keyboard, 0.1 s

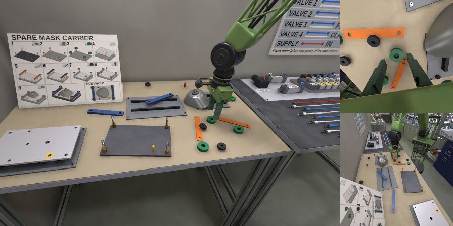R 202 408 577, 0 100 0, -17 0 99, 52. Base. Camera 446, 3 58 81, 100 -6 0

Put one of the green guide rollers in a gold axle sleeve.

> f8
